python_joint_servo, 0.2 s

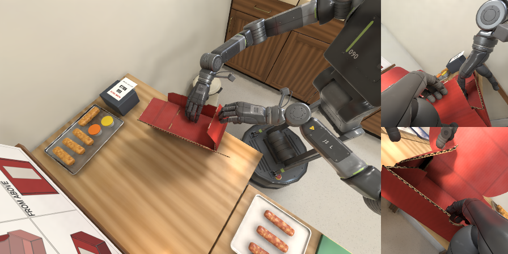R joints 51 31 -50 73 74 -47 -28, 601 -125 866, 16 16 -97, 63 74 23, 85, tips 15 -3 124, 21 97 126, 4 96 126, -12 98 121, -28 98 106. L joints 62 34 -78 111 9 -49 64, 521 -9 967, 44 -27 -85, -73 44 -52, 53, tips 15 -13 124, 21 -81 125, 4 -80 125, -12 -80 121, -27 -83 109. Torso joints 323. Base. Camera 759 287 1539, -13 -46 -88, -96 29 -1
right.servo_j([0.886, 0.536, -0.877, 1.279, 1.284, -0.822, -0.495])
right.gripper.move(0.085)
right.move_thumb(0.015, -0.003, 0.124)
right.move_index(0.021, 0.097, 0.126)
right.move_middle(0.004, 0.096, 0.126)
right.move_ring(-0.012, 0.098, 0.121)
right.move_little(-0.028, 0.098, 0.106)
left.servo_j([1.080, 0.587, -1.365, 1.934, 0.153, -0.855, 1.123])
left.gripper.move(0.053)
left.move_thumb(0.015, -0.013, 0.124)
left.move_index(0.021, -0.081, 0.125)
left.move_middle(0.004, -0.080, 0.125)
left.move_ring(-0.012, -0.080, 0.121)
left.move_little(-0.027, -0.083, 0.109)
torso.move(0.323)
base.move(0.000, 0.000, 0.000)

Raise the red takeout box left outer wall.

right.servo_j([0.893, 0.517, -0.899, 1.244, 1.280, -0.852, -0.499])
right.gripper.move(0.083)
right.move_middle(0.005, 0.094, 0.128)
right.move_ring(-0.012, 0.097, 0.122)
right.move_little(-0.028, 0.097, 0.106)
left.servo_j([1.138, 0.554, -1.397, 1.883, 0.293, -0.887, 1.066])
left.gripper.move(0.054)
left.move_index(0.021, -0.085, 0.125)
